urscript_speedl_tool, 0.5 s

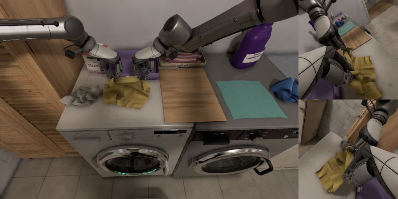R -29 414 488, -5 100 0, -100 -5 7, 0, tips 17 43 134, 18 58 135, 7 48 68, -11 46 60. L -158 415 489, 0 100 -1, -99 0 -12, 0, tips 18 -47 132, 25 -60 136, 6 -59 135, -11 -55 132. Base. Head 0 49. Camera 547, 0 76 66, 100 0 0

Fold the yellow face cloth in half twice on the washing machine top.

speedl(in_tool([-0.090, 0.000, 0.115, 0.00, 0.00, 0.00]), a=5) # right
rq_move(255) # right
set_thumb([0.000, 0.000, 0.000]) # right
set_index([0.000, 0.000, 0.000]) # right
set_middle([0.000, 0.000, 0.000]) # right
set_ring([0.000, 0.000, 0.000]) # right
speedl(in_tool([-0.091, -0.012, 0.113, 0.00, 0.00, 0.00]), a=5) # left
rq_move(255) # left
set_thumb([0.000, 0.000, 0.000]) # left
set_index([0.000, 0.000, 0.000]) # left
set_middle([0.000, 0.000, 0.000]) # left
set_ring([0.000, 0.000, 0.000]) # left
set_base([0.000, 0.000, 0.000])
set_head([0.00, 0.00])
